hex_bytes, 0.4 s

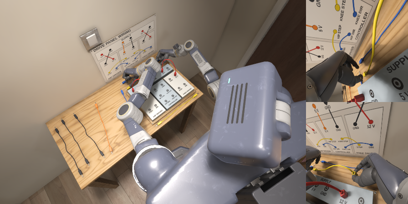R -1 908 740, -58 68 -45, -62 0 79, 2, tips 15 35 124, 16 57 126, 6 45 64, -10 43 57, -22 41 52. L -179 915 602, -42 83 -38, 67 0 -74, 11, tips 15 -29 124, 15 -65 126, 6 -44 74, -10 -41 65, -21 -39 60. Base. Camera 957, -3 89 45, 100 3 0

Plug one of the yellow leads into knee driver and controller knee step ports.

800800800800800800FFF800800800800800800800800800800800800800800800800800800800800800E3F800800800800800800800800800800800800800800800800800800
